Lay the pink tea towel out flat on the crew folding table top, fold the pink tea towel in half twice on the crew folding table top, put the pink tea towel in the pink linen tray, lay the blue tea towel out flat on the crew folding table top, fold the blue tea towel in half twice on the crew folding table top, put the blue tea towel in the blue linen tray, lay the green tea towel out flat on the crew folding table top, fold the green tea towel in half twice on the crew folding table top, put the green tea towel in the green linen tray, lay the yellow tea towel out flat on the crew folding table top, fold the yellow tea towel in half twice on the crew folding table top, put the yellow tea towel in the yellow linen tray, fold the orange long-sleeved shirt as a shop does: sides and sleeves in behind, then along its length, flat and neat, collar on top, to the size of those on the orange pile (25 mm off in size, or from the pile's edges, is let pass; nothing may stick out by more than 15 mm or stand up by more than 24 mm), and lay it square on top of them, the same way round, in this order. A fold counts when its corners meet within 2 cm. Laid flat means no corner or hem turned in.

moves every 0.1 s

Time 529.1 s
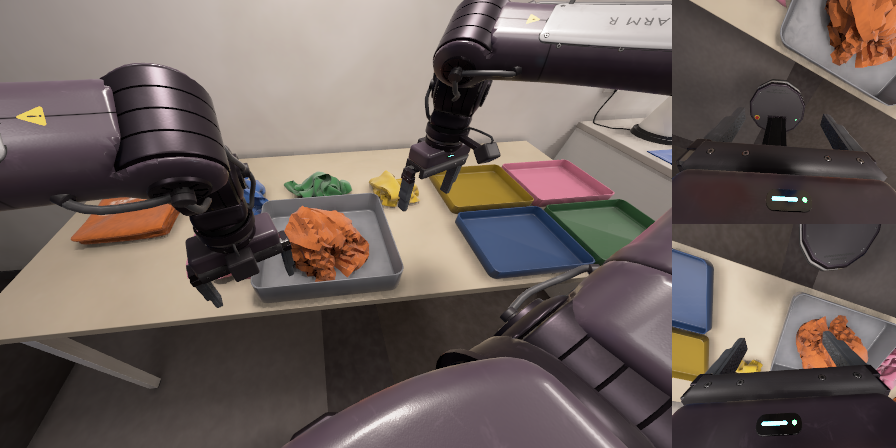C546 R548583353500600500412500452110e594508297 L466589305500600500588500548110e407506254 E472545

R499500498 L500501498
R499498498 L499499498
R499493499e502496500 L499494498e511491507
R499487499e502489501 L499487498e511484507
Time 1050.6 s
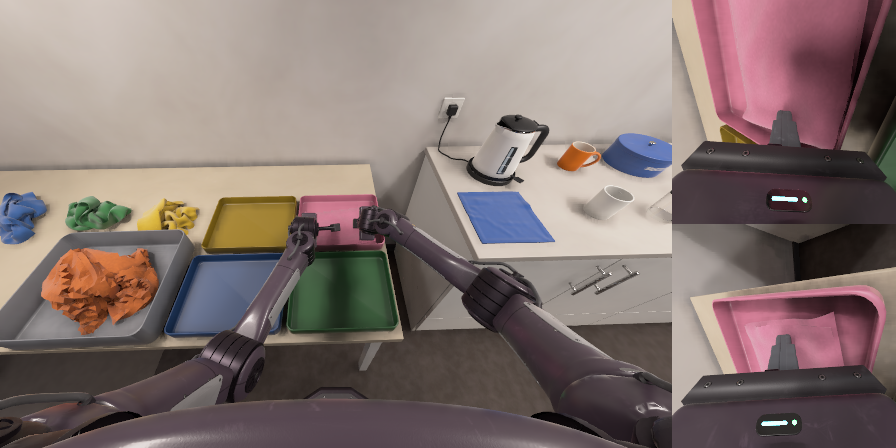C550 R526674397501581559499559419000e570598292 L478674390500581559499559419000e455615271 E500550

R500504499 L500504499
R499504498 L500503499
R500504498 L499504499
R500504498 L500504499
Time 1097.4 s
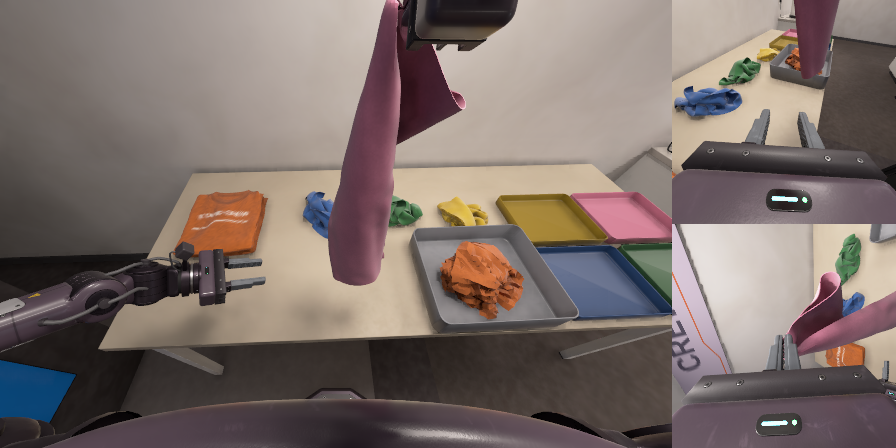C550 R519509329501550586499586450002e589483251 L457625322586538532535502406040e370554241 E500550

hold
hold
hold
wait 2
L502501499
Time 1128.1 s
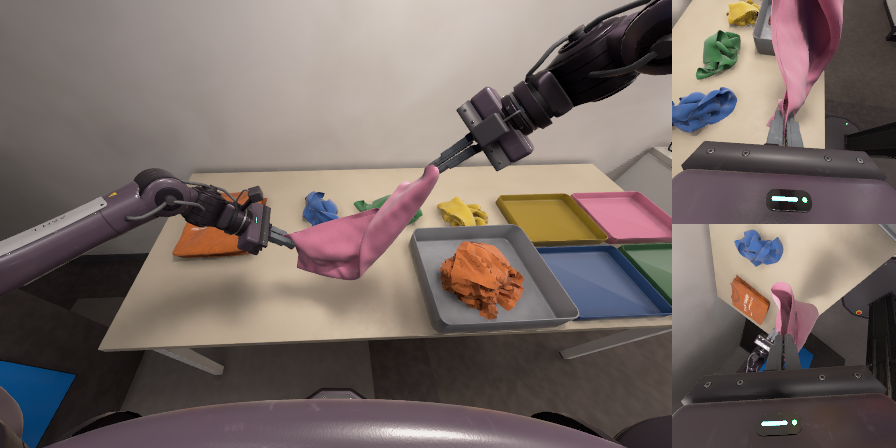C550 R544568341444581514549547426002e622525265 L472622340570571508510502401003e380566273 E500550

R511544501491513494500e497501507 L470503500499501512500
R511544501491513494500 L469502499499501512500
R511544501491512493500 L469502498499502512500
R511544501490512493500 L471503499499502511500
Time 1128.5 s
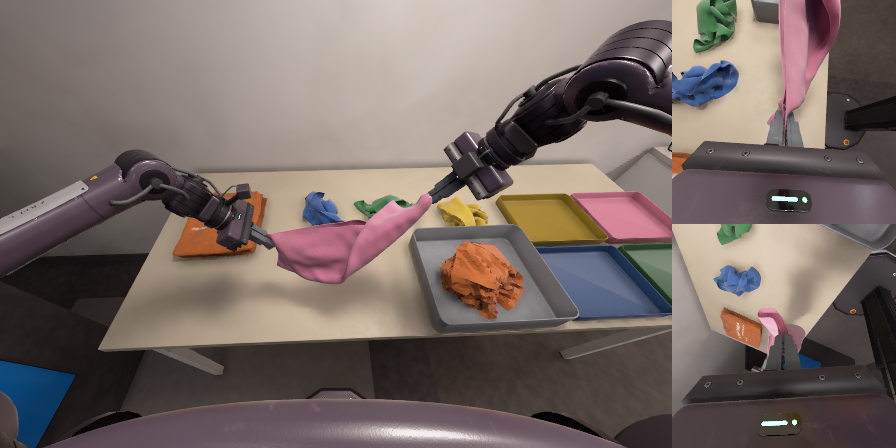C550 R548585342453587512539533414002e621527268 L460623341558581507508502400003e379562273 E500550

R510543502491512494500 L472504500499501511500
R509541502492511494500e492501515 L475505499499501510500
R507538502493510495500e492500515 L480506498499501509500e502493506
R505534501495508496500 L484507498499500508500
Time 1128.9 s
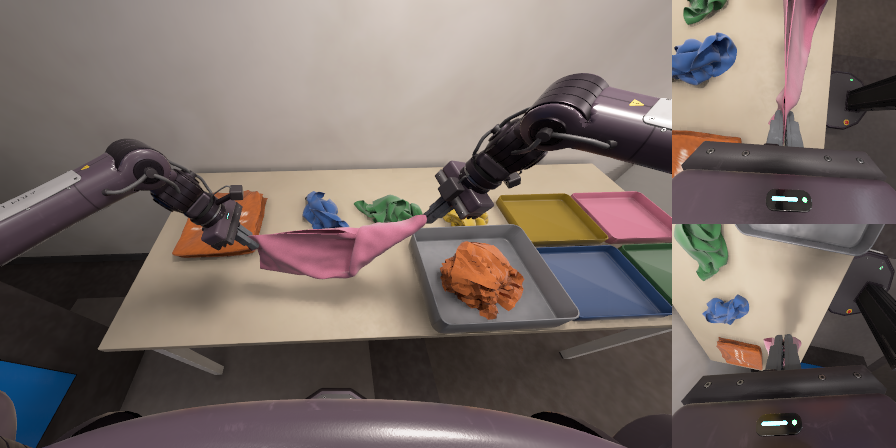C550 R553605344463593507524517405002e618528274 L448625340544590504506501400003e379559274 E500550

R505533500495507496500 L487509498499500507500
R504533499495507496500 L488510497499501507500
R503533500495507497500 L487510498500501507500e503495506
R503533500495507497500 L487510499500501507500e502492504
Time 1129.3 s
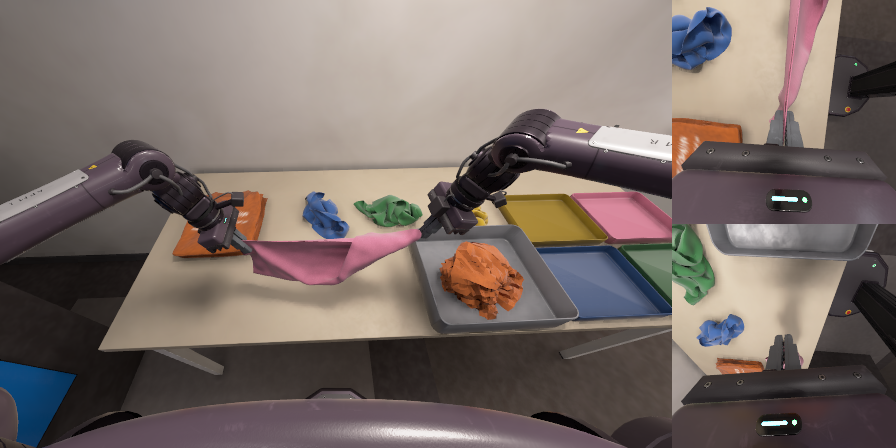C550 R554620344468595503515508401002e616532280 L443629340535594503505501400003e380558275 E500550

R503532500496507496500e490507515 L486510499500501506500e503493506
R504530499496507496500e492511514 L487509498499500506500e503496505
R505526501496506497500e493512513 L488508498499500506500e503495505
R505521500497504497500 L491507498e503496506
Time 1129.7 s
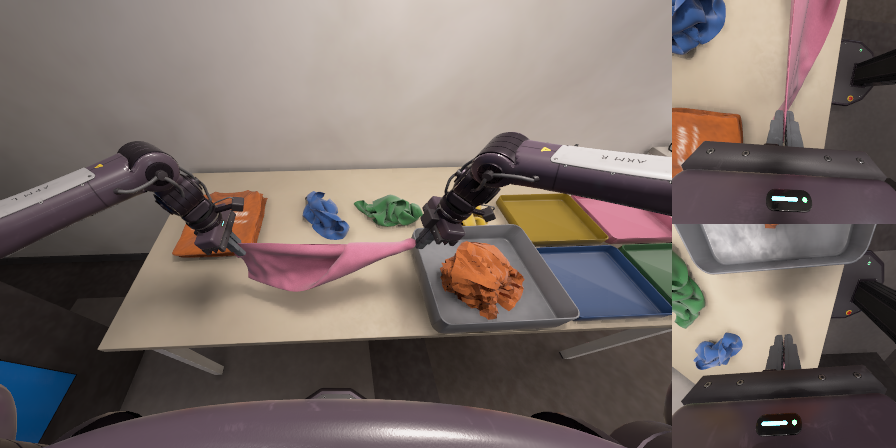C550 R555632344473596499506501400002e613537285 L438633340527596502504500400003e381555277 E500550

R503512500498503498500 L494504499500500503500e502495503
hold
L498501498
hold
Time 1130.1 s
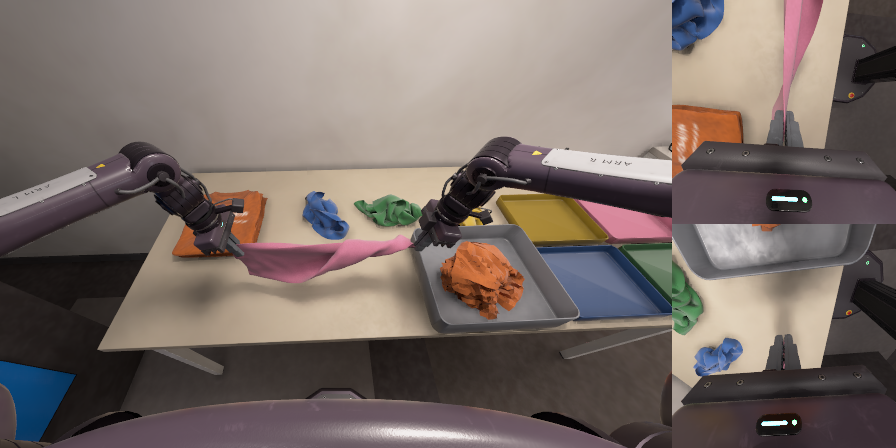C550 R555633345474597499504500400002e612538287 L437633340525597502504501400003e381554277 E500550

R502500499
hold
hold
hold
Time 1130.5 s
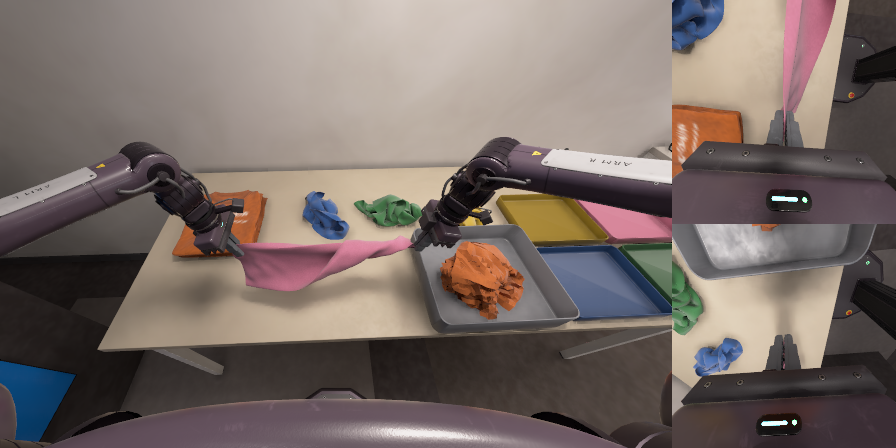C550 R555634345474597499504500400002e612538287 L437633340525597502504501400003e381554277 E500550

hold
hold
R502499499
hold
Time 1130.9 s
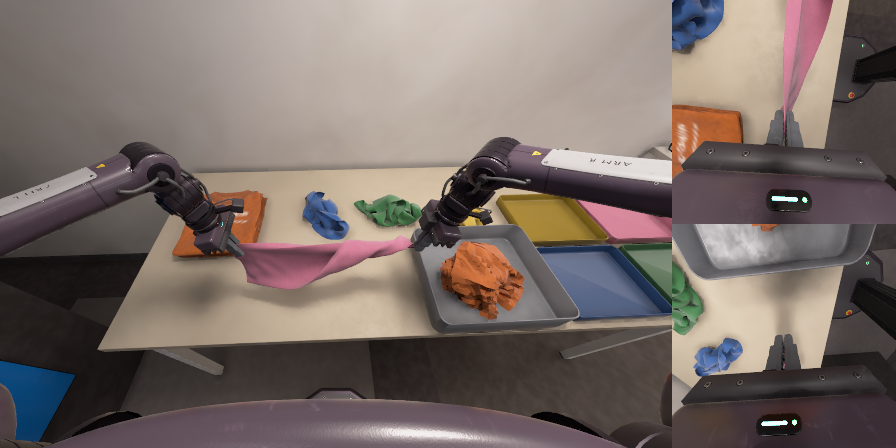C550 R555634345474597499504500400002e612538287 L437633340525597502504501400003e381554277 E500550

hold
hold
hold
hold
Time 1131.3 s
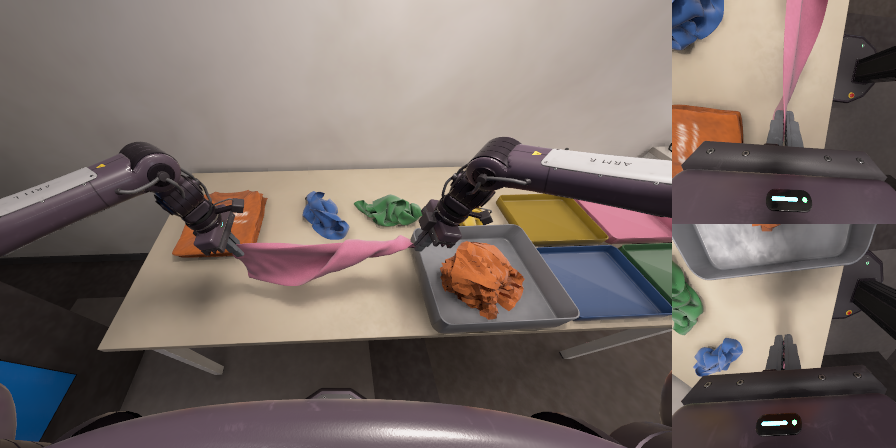C550 R555634345474597499504500400002e612538287 L437633340525597502504501400003e381554277 E500550

hold
hold
hold
hold
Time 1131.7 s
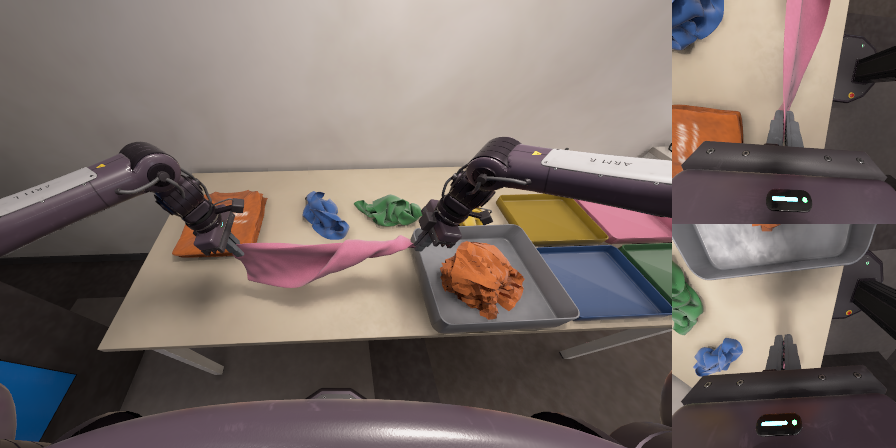C550 R555634345474597499504500400002e612538287 L437633340525597502504501400003e381554277 E500550

hold
R500500499500500501500 L501495499500500499500
R497501499500500503500 L503488498501500497500
R493501498501501507500 L507478497501499495500
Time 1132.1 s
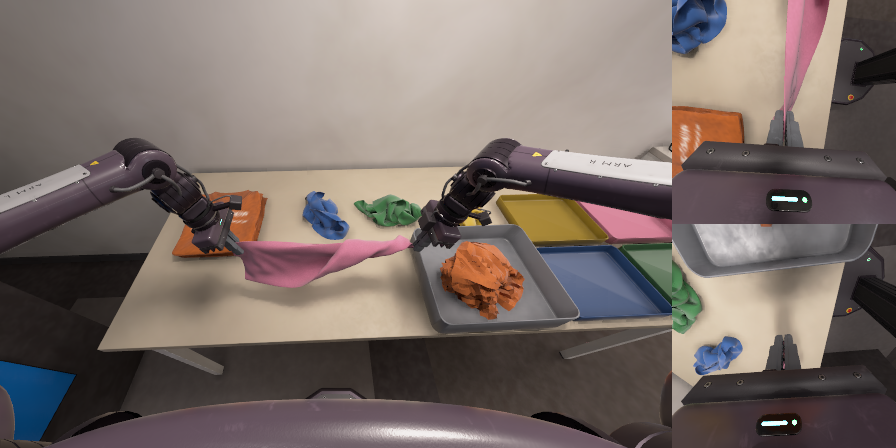C550 R554634345471596499504500400002e612538286 L438630340528596502505501400003e380554276 E500550

R488502498501501510500 L512468496502499493500
R485503497501501512500 L515461495502499491500
R484503497501501513500 L516458495502499490500
R484503497500501513500 L515458496502499490500
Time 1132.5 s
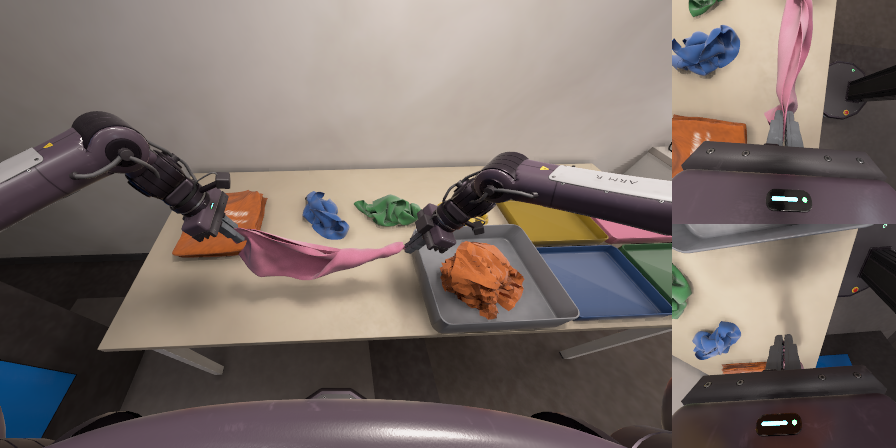C550 R548635344454589500502501400002e615543284 L444612338540591506507504400003e378551272 E500550

R484503498500501513500 L514458496502499490500
R483502498501501513500 L514458496502499490500
R483502496501501513500 L514458494502498490500e497491492
R483503496500502513500 L515458494502498490500e497490493
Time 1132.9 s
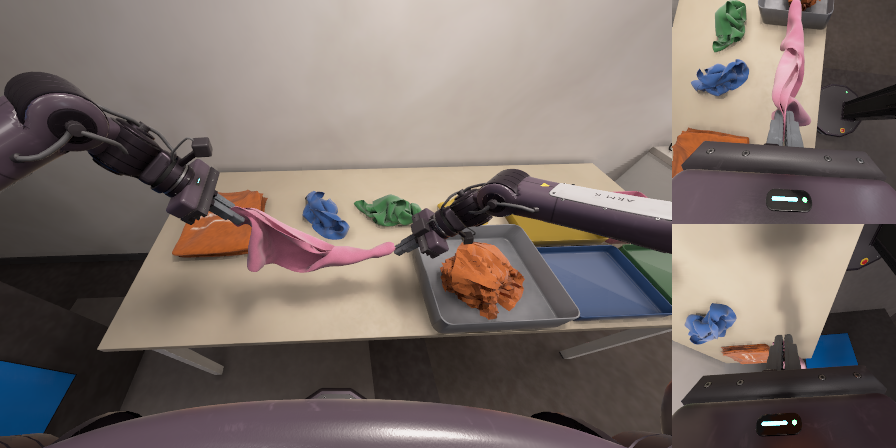C550 R540636343438579501500502400002e618548281 L450593337553584510510506401003e376548267 E500550

R483503497500502514500 L515458494502499490500
R484502497501501513500 L515458496502499490500
R484501497501501513500 L513458497502499491500
R483499497500501513500 L513458496502499492500
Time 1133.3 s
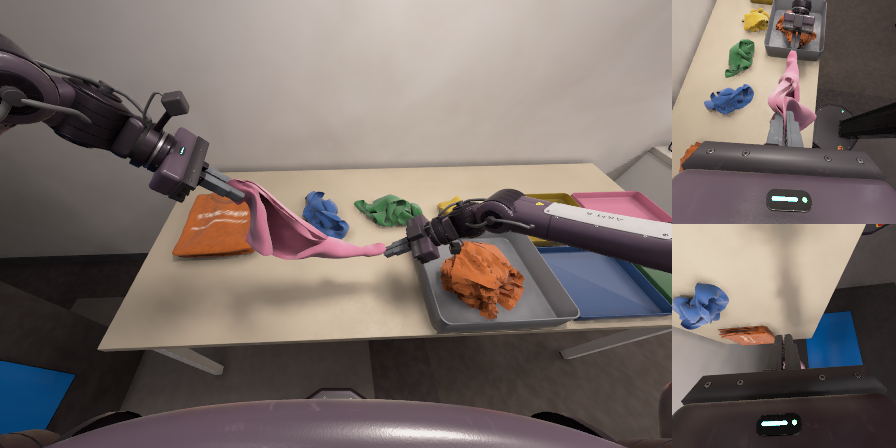C550 R533636342426567502499502400002e619554280 L456577336563577513513507401003e375546265 E500550

R484497496500502513500 L514458495502499493500
R484496495501502513500 L515457495502500493500
R484496495501501513500e499509500 L516457495502500493500
R484496496500501513500 L516458495502499493500
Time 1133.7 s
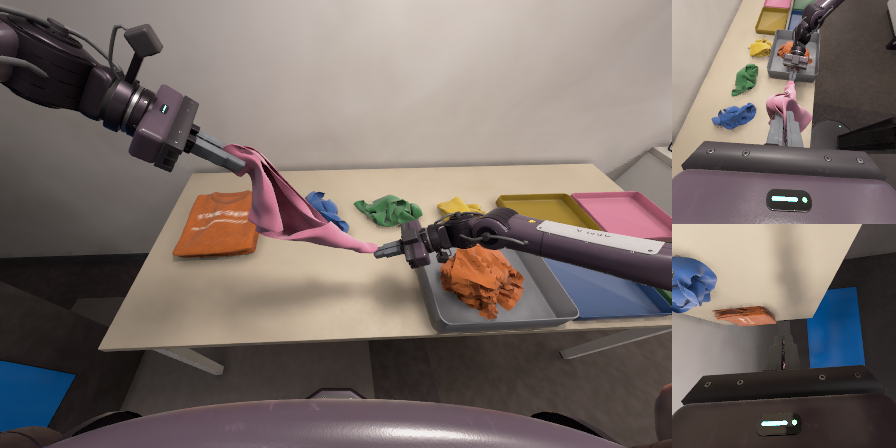C550 R525635341413549504496502400002e619559278 L463556334571568517515509401003e375543266 E500550

R484496496500501513500 L515459495502499493500
R484495496500502513500 L515459496501499493500
R485494496500502513500 L515458497501499493500
R485494495501501513500 L516457496502499493500
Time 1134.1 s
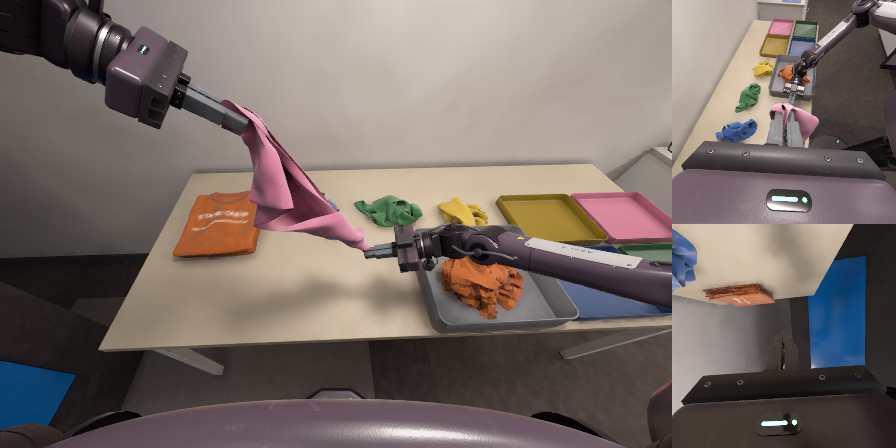C550 R518632339405531506494501400002e618565277 L470538333577561519517509402003e377540270 E500550

R485496495501501512500 L516458495502499494500
R487497495500502511500 L515459495502500494500e509486511
R489499496499502510521 L512463496502500494500
R494502496499501506500 L508472497502499495500
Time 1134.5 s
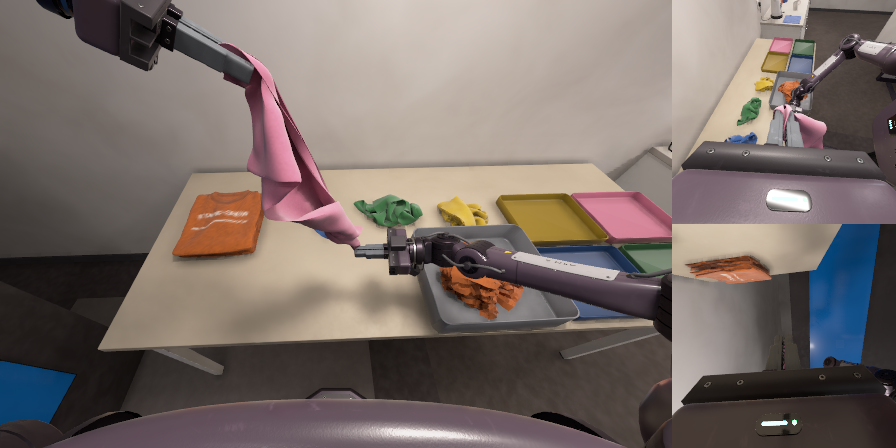C550 R511628338401513507493501400002e617572277 L476522332581555520518509402003e381535274 E500550

R500506497499501502540 L503479498
R505508499499501500540 L499485499501500497500
R508506499500501499540
R513500498501500499529
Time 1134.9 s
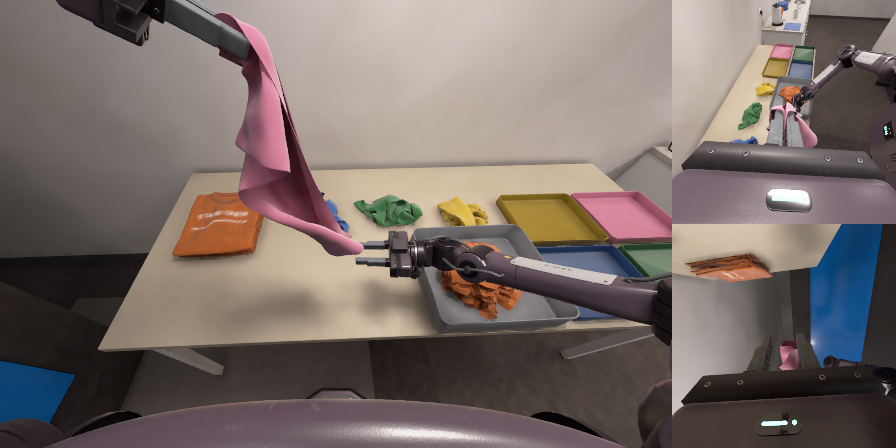C550 R514629338401512508492500400042e617573276 L476517332582553521519509402003e382533275 E500550

R521500497
R527498496500500500500e509489491
R530498496
R530499495
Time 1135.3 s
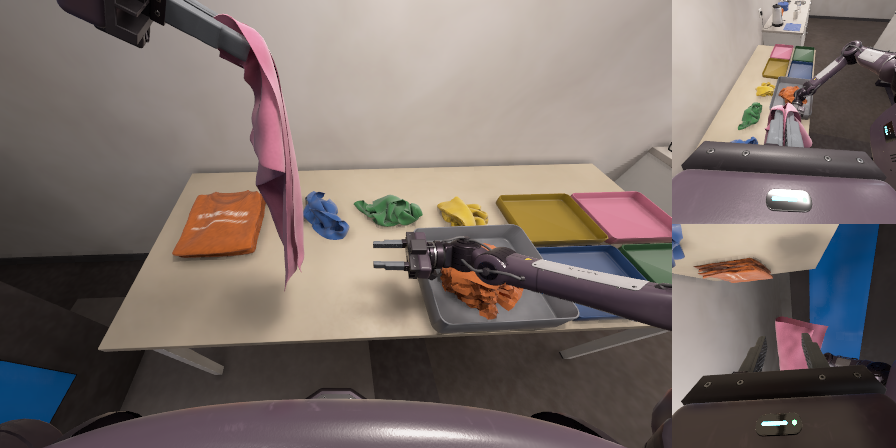C550 R525629336401512508492500400050e620570272 L476518332582553521519509402003e382533275 E500550

R528499495
R521499496
R512500497
R505501498
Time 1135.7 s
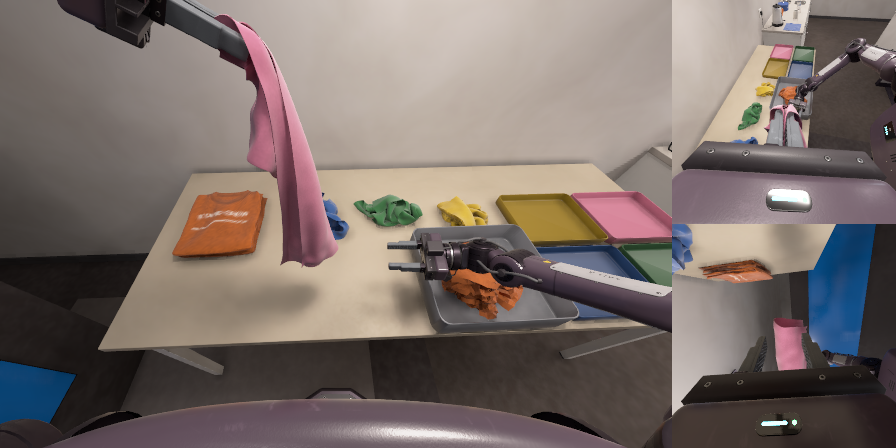C550 R533628335401512508492500400050e623568268 L476518332582553521519509402003e382533275 E500550

R501501499
hold
hold
hold
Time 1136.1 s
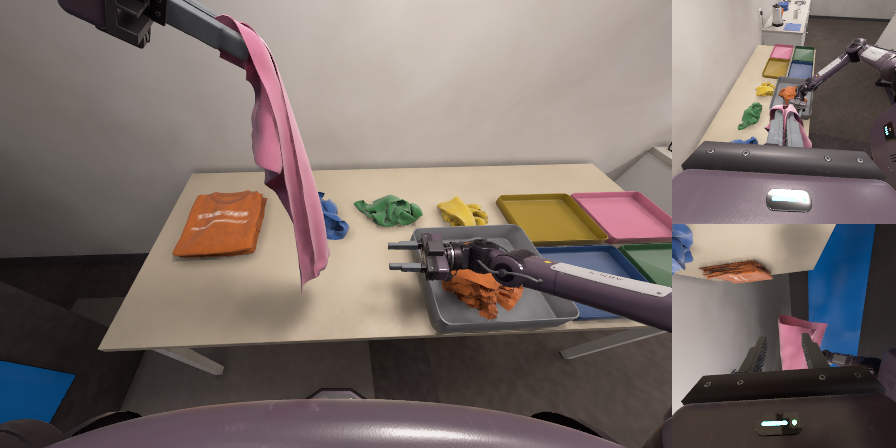C550 R534629335401512508492500400050e623568268 L476518332582553521519509402003e382533275 E500550

hold
R499500500
hold
R499501500
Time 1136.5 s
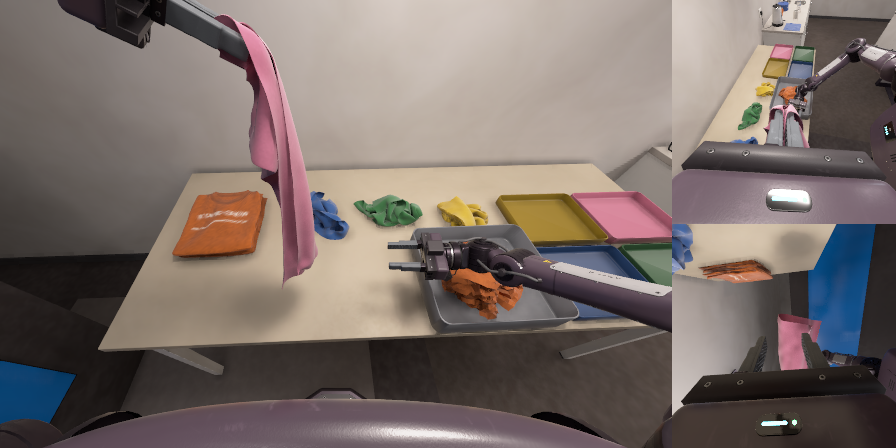C550 R533628336401512508492500400050e623568268 L476518332582553521519509402003e382533275 E500550

hold
hold
hold
hold
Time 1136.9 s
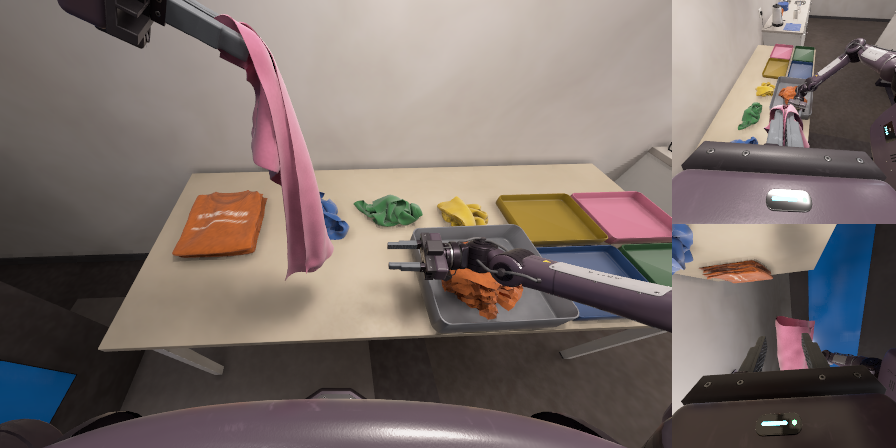C550 R533629336401512508492500400050e623568268 L476518332582553521519509402003e382533275 E500550

hold
hold
hold
hold
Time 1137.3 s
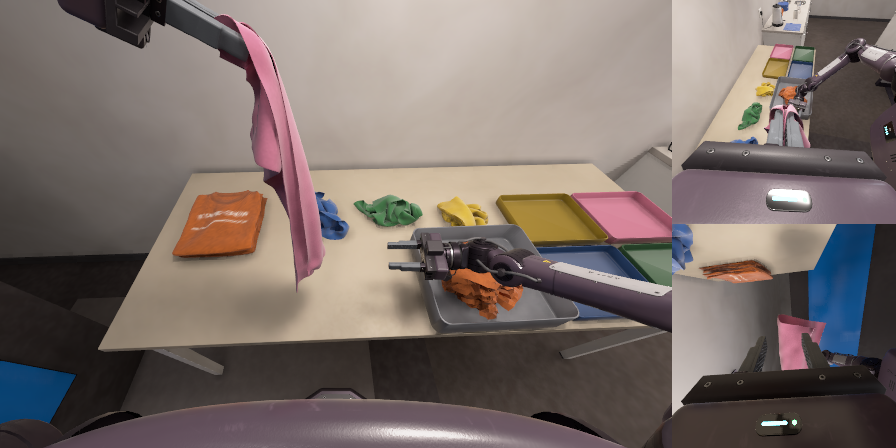C550 R533629336401512508492500400050e623568268 L476518332582553521519509402003e382533275 E500550

hold
hold
hold
hold
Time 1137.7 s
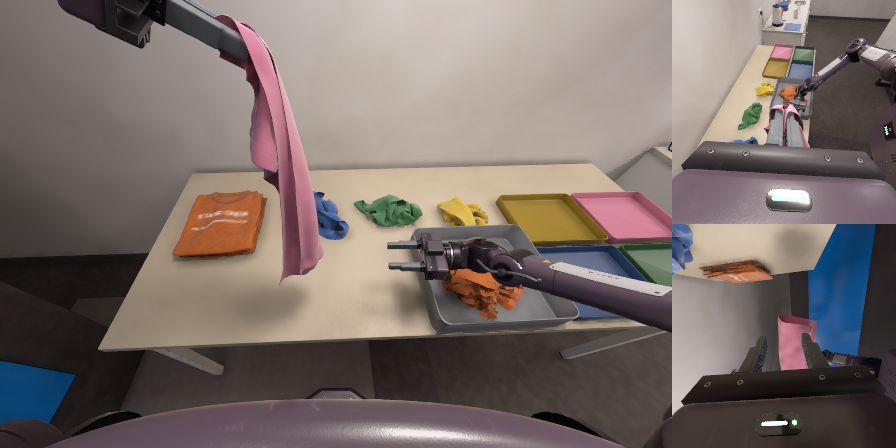C550 R533629336401512508492500400050e623568268 L476518332582553521519509402003e382533275 E500550

hold
hold
hold
hold
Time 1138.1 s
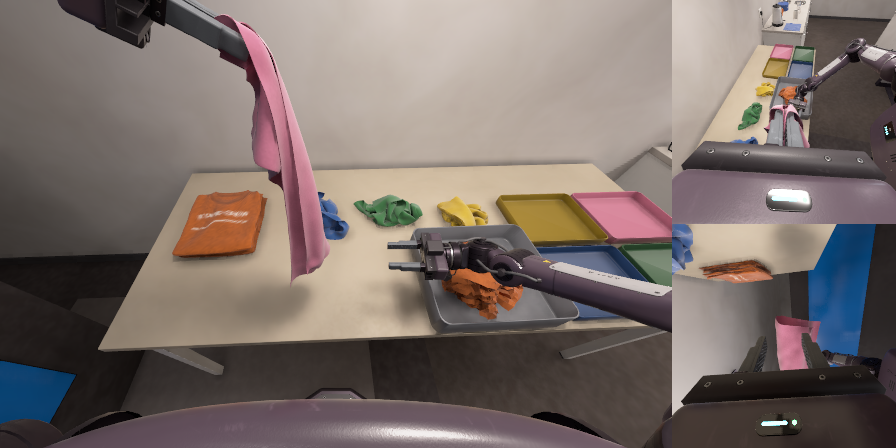C550 R533629336401512508492500400050e623568268 L476518332582553521519509402003e382533275 E500550

hold
hold
hold
hold
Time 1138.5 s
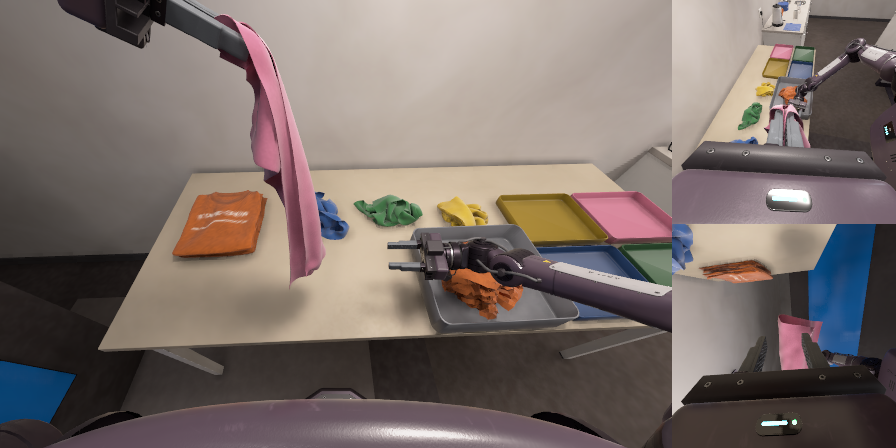C550 R533629336401512508492500400050e623568268 L476518332582553521519509402003e382533275 E500550

hold
hold
hold
hold
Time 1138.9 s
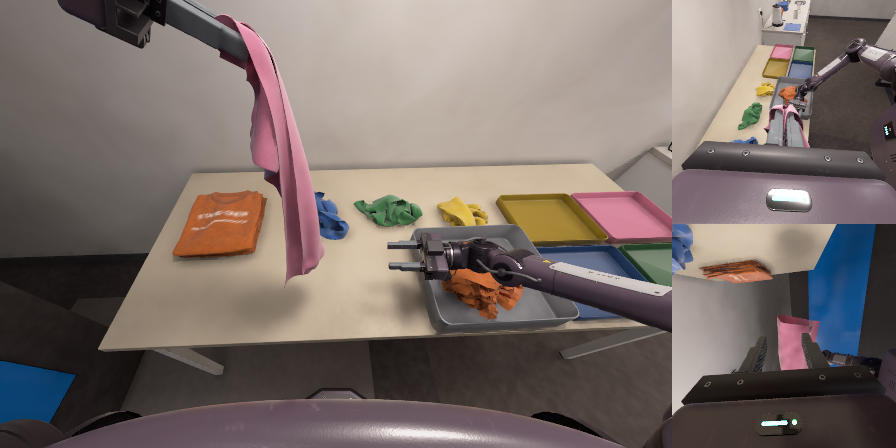C550 R533629336401512508492500400050e623568268 L476518332582553521519509402003e382533275 E500550

hold
hold
L500501499501498499500
L501501500501496499500
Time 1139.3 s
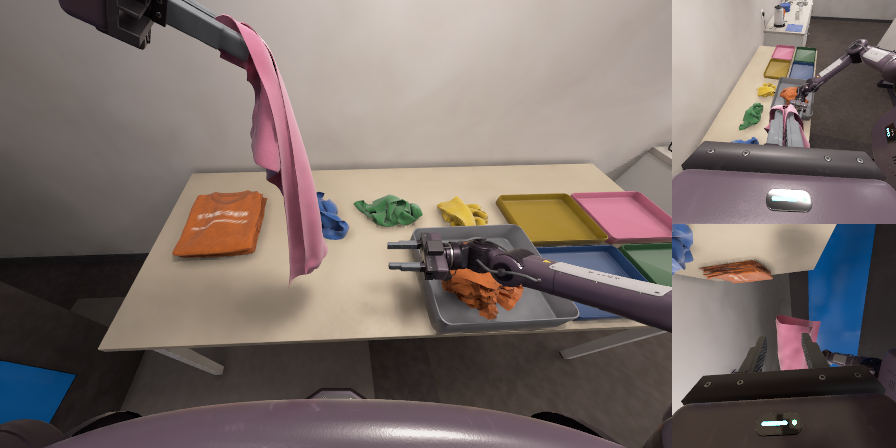C550 R533629336401512508492500400050e623568268 L476518332582552522520510403003e381534275 E500550

L501501501500492500500
L502501503500489500500
L503500503500487500500
L503501504500485500500
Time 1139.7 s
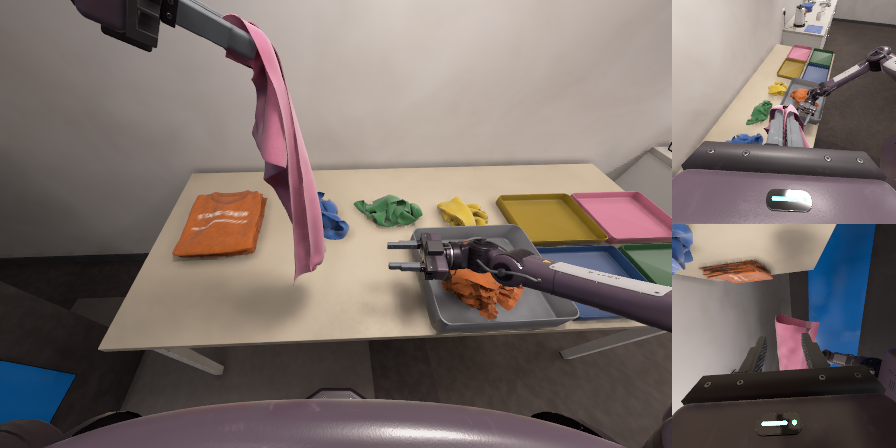C550 R533629336401512508492500400050e623568268 L478518334577553537537510408003e381534274 E500550

L503503504500485500500
L503503504501485500500
L502501504501485500500
L502500503500485500500e505486501
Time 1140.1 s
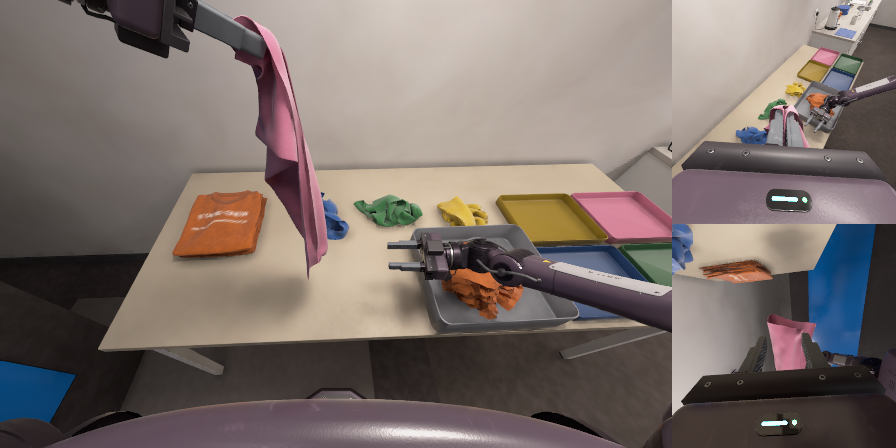C550 R533629336401512508492500400050e623568268 L479518337567552553557510419003e382532275 E500550

L502501504500485500500e505482498
L502500504501485500500e506481498
L502500504500485500500e508480500
L502501503500485500500e510478501
